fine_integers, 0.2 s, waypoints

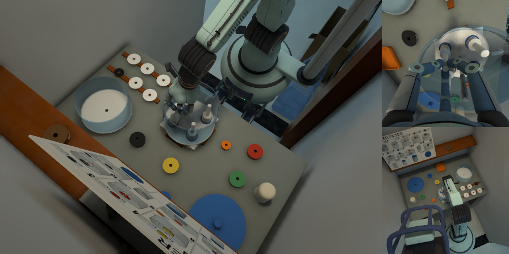R 377 -70 139, 12 -12 -99, -71 69 -17, 9, tips 0 -12 146, 10 6 147, -12 7 146. Base. Camera 713 192 916, -36 -22 -91, -62 79 6
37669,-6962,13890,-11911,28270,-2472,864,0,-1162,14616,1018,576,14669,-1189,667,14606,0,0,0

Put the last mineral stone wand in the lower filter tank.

37755,-7006,13138,-11748,28300,-2449,0,0,-206,14150,-171,-114,13978,-16,45,13936,-1,-19,1
